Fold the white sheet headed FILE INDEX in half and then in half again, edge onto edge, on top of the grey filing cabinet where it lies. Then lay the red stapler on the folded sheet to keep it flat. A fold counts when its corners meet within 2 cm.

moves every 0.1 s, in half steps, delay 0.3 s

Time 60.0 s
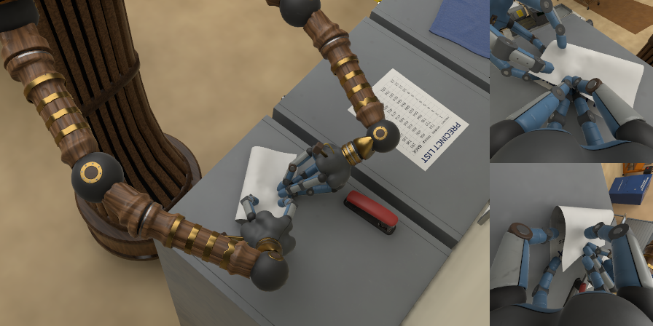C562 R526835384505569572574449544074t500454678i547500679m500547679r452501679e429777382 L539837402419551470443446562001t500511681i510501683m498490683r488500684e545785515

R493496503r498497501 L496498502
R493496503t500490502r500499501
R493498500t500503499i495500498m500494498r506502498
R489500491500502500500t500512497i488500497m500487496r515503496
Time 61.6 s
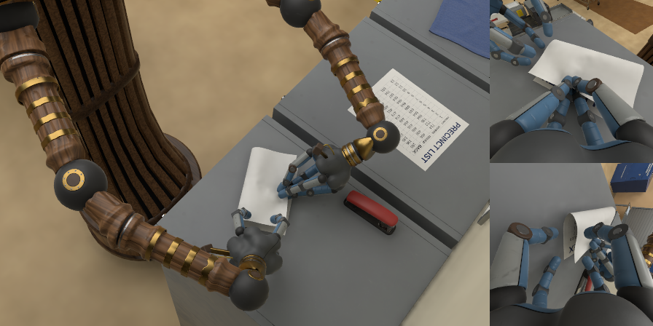C562 R520833372511569571578450536075t500452679i547500679m500547679r453500679e421775377 L539838402419551470443446562001t500511681i510501683m498490683r488500684e545785515

R469462503478506490500t500512500i488500500m500487500r512500500 L495498504499500497500
R471464512473506489500t500512500i487500500m500487500r512500500 L495498504501500496500
R477468520472508488500t500512500i487500500m500487500r513500500e427472475 L501498506
R484474535470510487500t500503499i494500498m500494498r506500498 L503500507502500497500
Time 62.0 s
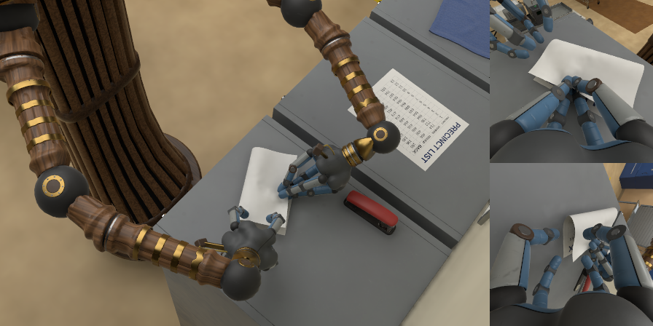C562 R517829372516575564578451539065t500458679i542500679m500542679r457500679e412774373 L539838402420551470443446562001t500511681i510501683m498490683r488500684e545785515

R489484548466510487500t500512495i482500492m500481492r518500492
R494490559466508487500t500503500i498500500m500498500r503500500 L499500504501500498500
R495492562466508487500t500508497i489500496m500489495r511500496 L499498504
R495490562464510485500t500496503i506500504m500506504r494500504
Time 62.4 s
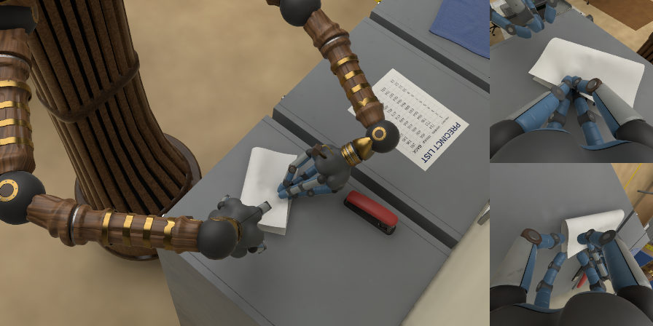C562 R513824376526586544576454545040t500469678i529500678m500528678r470500678e393768367 L539838402421554471441447561001t500511681i510501683m498490683r488500684e546784515

R493492560465510484500t500502500i497500499m500497499r503500499e479460495
R493492560467510485500t500509495i487500493m500487493r513500493
R494494559466510487500t500499501i504500502m500505502r497500502
R502506562472506488500
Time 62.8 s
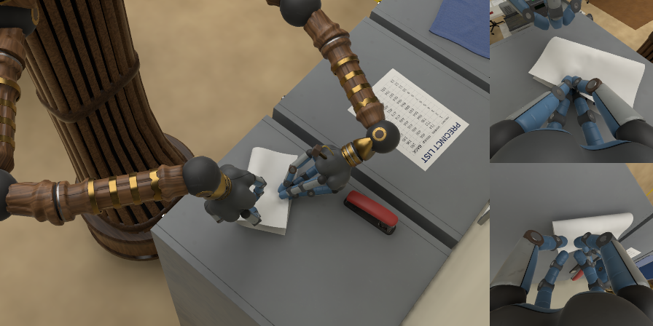C562 R513823388538591516575459552028t500474677i523500677m500522677r477500677e382762364 L540838402421555471441447561001t500511681i510501683m498490683r488500684e545784514

R514524565483504493500
R519544554492502497500
R514564536e539536507
R505566518
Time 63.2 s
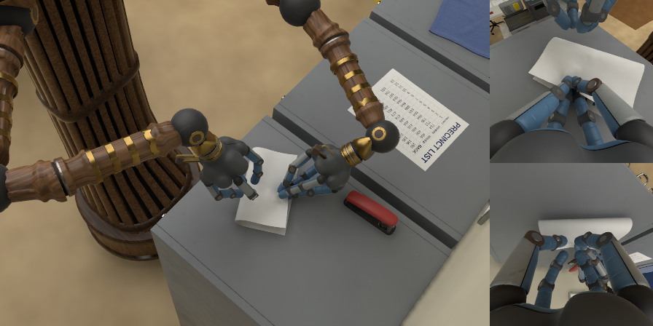C562 R513823400547588493575465556031t500474678i524500678m500525678r476500678e383754364 L539838402421555471441447561001t500511681i510501683m498490683r488500684e545784514

R500548507
R497530505
R495518504
R498512503
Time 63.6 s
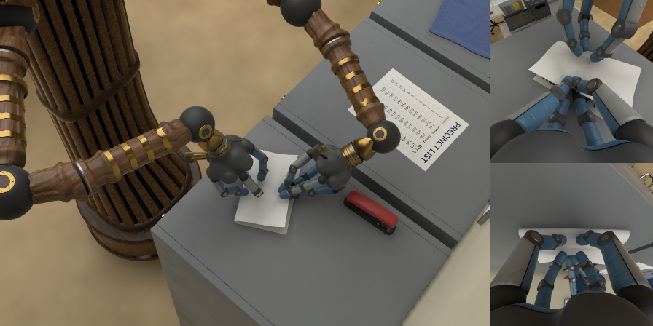C562 R516837406547588491575465556034t500473679i527500679m500527679r473500679e390760365 L540838402421555471441447561001t500511681i510501683m498490683r488500684e545784514

R499510504t500497501
Rt500495502i502499501
Rt500494503i503498501
Rt500493503
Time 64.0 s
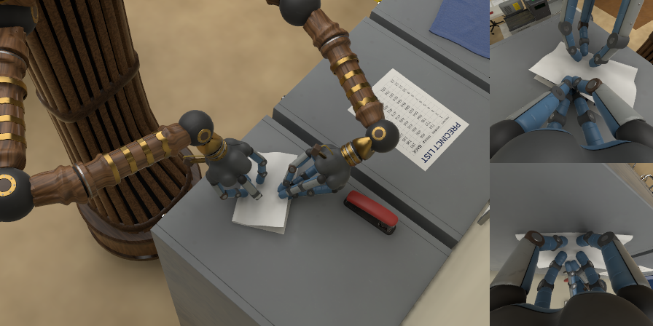C562 R516839406548587491575465557031t500476677i525501678m500527679r473500679e390764366 L539838402421555471441447561001t500511681i510501683m498490683r488500684e545784514

Rt500493504i504498502
Rt500492504
R499504504t500491504i505498502
R499496504t500491505i505497502
R502486516t500490505i505498502
R506478538
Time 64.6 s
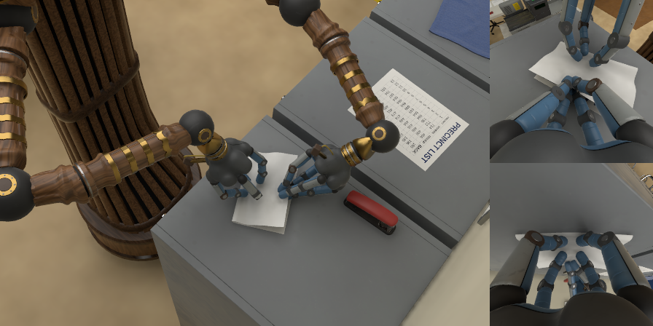C562 R516839406547588491575466557032t500476677i526501678m500527679r473500679e390764366 L540838402421555471441447561001t500511681i510501683m498490683r488500684e545784514

R513480564i499501500e551490510
R517492582t500503498
R515506575t500506497i497501499
R509518547
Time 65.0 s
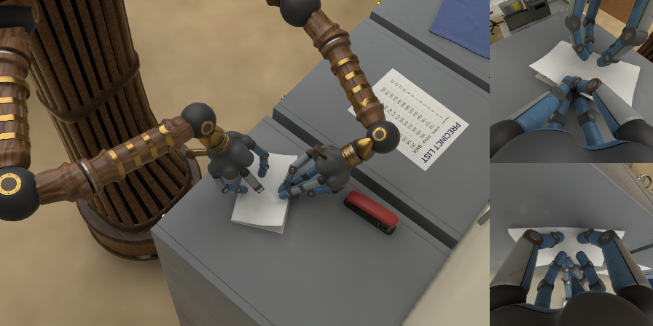C562 R517836411547588491575465556041t500466682i530498680m500527679r473500679e393763366 L540838402421555471441447561001t500511681i510501683m498490683r488500684e545784514

R502522518t500503499i499501499
R498518503
R496514502500500500500
hold
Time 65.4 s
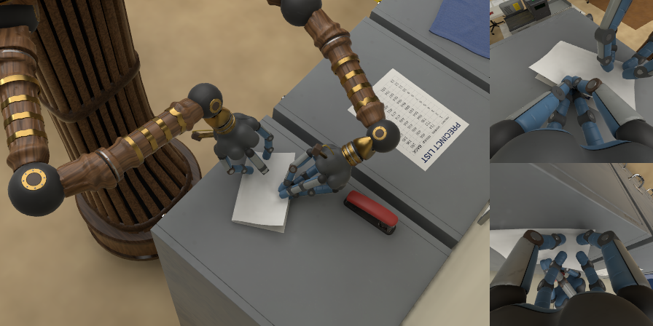C562 R520838424547588491575466556035t500473679i527499679m500527679r473500679e403764369 L540838402421554471441447561001t500511681i510501683m498490683r488500684e546784514

R499504504t500494502i502498501
R499494504t500493503i502497502
R496484488t500493503
R488474456t500494503e466478489
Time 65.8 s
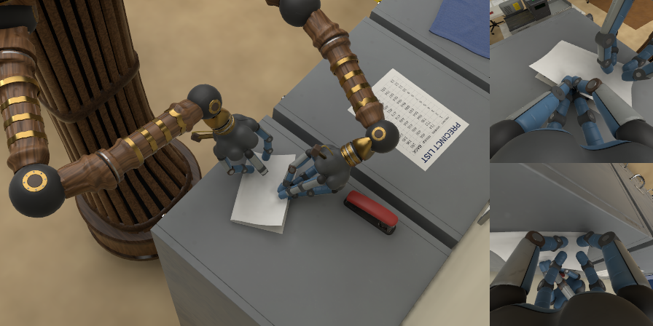C562 R520839424547588490575466557030t500477677i526502678m500527679r473500679e404765369 L539838402421555471441447561001t500511681i510501683m498490683r488500684e545784514

R479474423t500499501e445474485
R471484396t500502499i499501499e429482484
R469498388e425498486
R472506392t500502499e430502489
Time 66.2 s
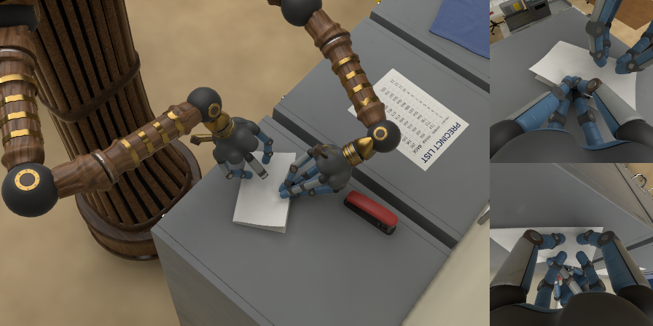C562 R519836417547588490575466557038t500470680i528499680m500527679r473500679e400763368 L540838402421554471441447561001t500511681i510501683m498490683r488500684e545784514

R479516421e457508495
R489522459e479514498
R498520489
R501516503
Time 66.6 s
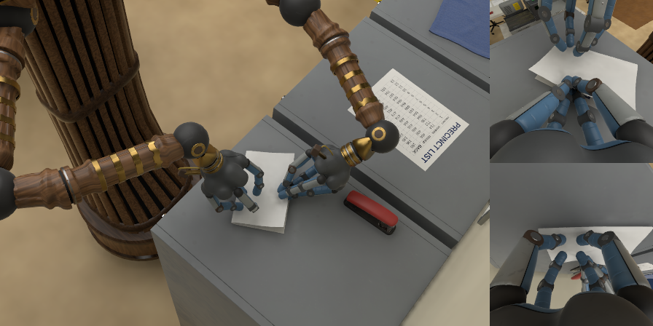C562 R512836393547588491575466556035t500472679i527500679m500527679r473500679e384760365 L539838402421555471441447561001t500511681i510501683m498490683r488500684e545784514

R501512506
R501512506t500496502i501499501
R501510506t500495503i502498501
Rt500494503
